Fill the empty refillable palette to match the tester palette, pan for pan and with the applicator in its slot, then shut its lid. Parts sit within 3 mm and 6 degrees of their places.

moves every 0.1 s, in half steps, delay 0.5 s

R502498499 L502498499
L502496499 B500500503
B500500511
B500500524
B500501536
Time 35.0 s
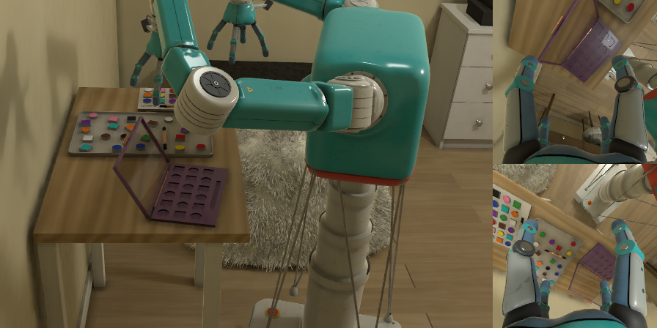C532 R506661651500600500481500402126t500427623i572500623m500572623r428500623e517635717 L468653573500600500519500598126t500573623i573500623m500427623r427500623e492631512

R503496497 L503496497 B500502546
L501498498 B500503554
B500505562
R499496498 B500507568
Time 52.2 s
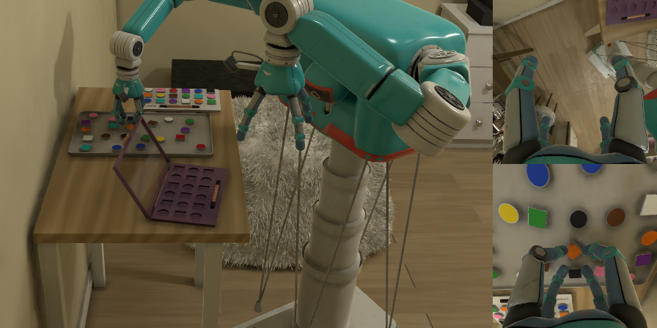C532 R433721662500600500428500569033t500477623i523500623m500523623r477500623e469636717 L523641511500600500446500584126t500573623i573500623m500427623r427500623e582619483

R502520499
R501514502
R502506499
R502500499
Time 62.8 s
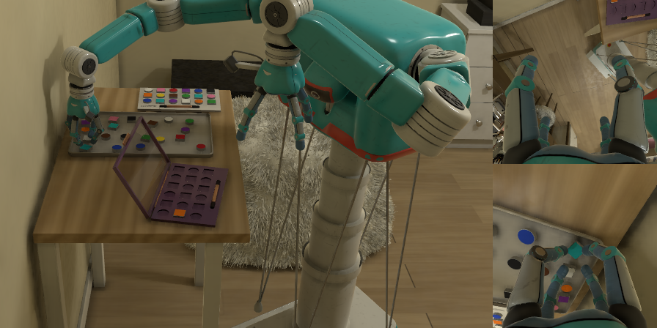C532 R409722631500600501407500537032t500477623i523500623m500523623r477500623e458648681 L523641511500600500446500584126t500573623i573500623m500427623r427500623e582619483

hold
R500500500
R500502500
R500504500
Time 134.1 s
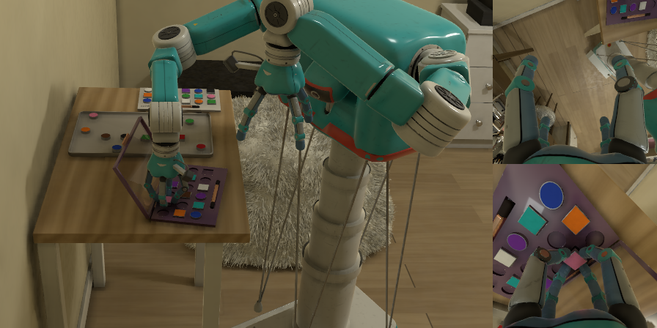C532 R468725572501600500400501510023t500482623i518500623m500519623r482500623e466660644 L523641511500600500446500584126t500573623i573500623m500427623r427500623e582619483

Rt500499500i501500500m500501500r499500500
Rt500498500i502500500m500502500r498500500
R502494499t500496500i504500500m500504500r496500500
R504492493m500504500
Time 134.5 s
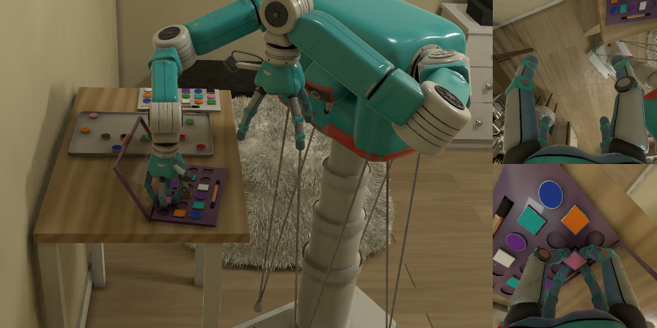C532 R468725572501600500400501510023t500482623i518500623m500518623r482500623e466660644 L523641511500600500446500584126t500573623i573500623m500427623r427500623e582619483

R507492488
R509494487t500499500
R506492492t500499500
R504488499
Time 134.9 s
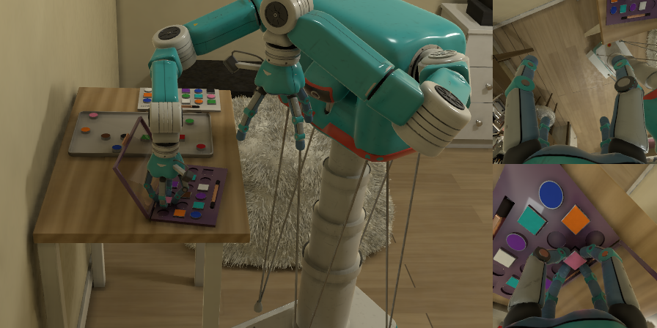C532 R468725572501600500400501510026t500480623i520500623m500520623r480500623e466660644 L523641511500600500446500584126t500573623i573500623m500427623r427500623e582619483

R503484503
R503476510501502502500e490484509
R503470520501506502500e486480516
R508470545500512500500
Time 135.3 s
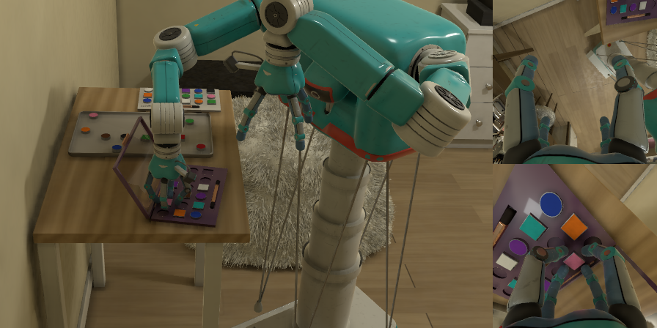C532 R469724570501600500400501510032t500478623i523500623m500523623r477500623e467659642 L523641511500600500446500584126t500573623i573500623m500427623r427500623e582619483

R511472572500516500500
R514484589500518500500
R514492598500520500500
R512498605501522498500
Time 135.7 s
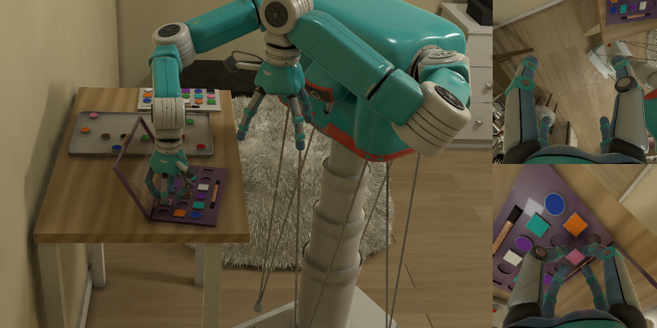C532 R469720572500600500401500512033t500477623i523500623m500523623r477500623e465657644 L523641511500600500446500584126t500573623i573500623m500427623r427500623e582619483

R506498606501522498500
R503498607500520500500
R498496606500520500500e505484602
R495496603502522499500e511478599
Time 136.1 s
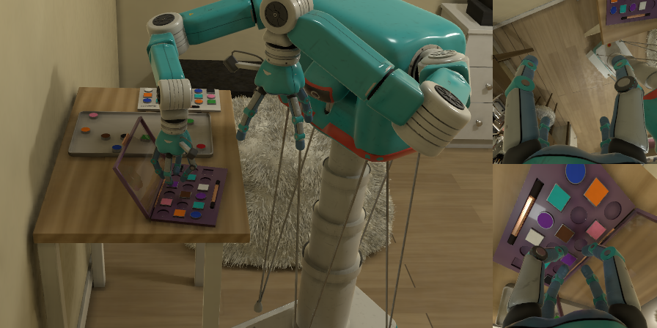C532 R472717590500600500403500525033t500477623i523500623m500523623r477500623e460656661 L523641511500600500446500584126t500573623i573500623m500427623r427500623e582619483

R495498601502522499500e517474599
R493498602500520500500e525470599
R487498605500520500500e532462601
R484498606500522500500e539454595
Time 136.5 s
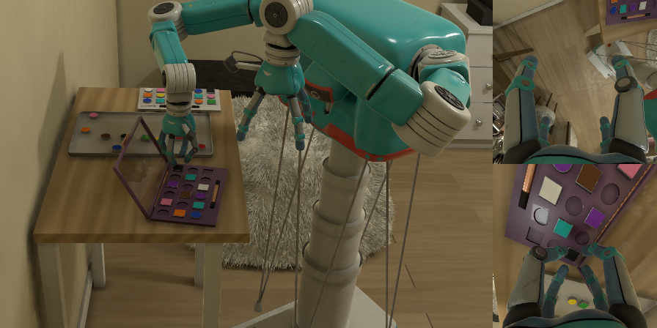C532 R471717612500600500408500540033t500477623i523500623m500523623r477500623e459654683 L523641511500600500446500584126t500573623i573500623m500427623r427500623e582619483

R482496607500522500500
R482496607500520500500
R481496605500520500500
R480498601500522500500
